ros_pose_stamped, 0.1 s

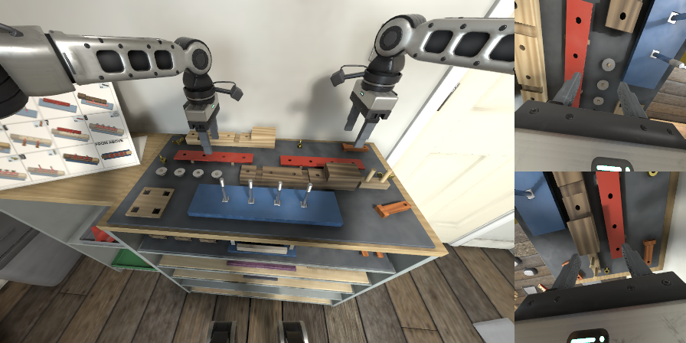R 519 -262 164, 0 0 -100, 100 -7 0, 70. L 532 131 130, -1 0 -100, -100 9 1, 64. Base. Head 0 45. Camera 121 0 420, 71 0 -71, 0 -100 0
right_pose: {position: {x: 0.5189, y: -0.2615, z: 0.1637}, orientation: {x: -0.731, y: -0.682, z: -0.001, w: 0.001}}
right_gripper: {position: 0.0700}
left_pose: {position: {x: 0.5319, y: 0.1313, z: 0.1297}, orientation: {x: 0.676, y: -0.737, z: -0.002, w: 0.005}}
left_gripper: {position: 0.0636}
base: {forward: 0.0000, left: 0.0000, turn_left: 0.000}
head: {pan: -0.001, tilt: 0.786}

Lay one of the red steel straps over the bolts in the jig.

right_pose: {position: {x: 0.5188, y: -0.2618, z: 0.1638}, orientation: {x: -0.731, y: -0.682, z: -0.001, w: 0.001}}
left_pose: {position: {x: 0.5819, y: 0.1464, z: 0.0968}, orientation: {x: 0.679, y: -0.734, z: 0.001, w: 0.001}}
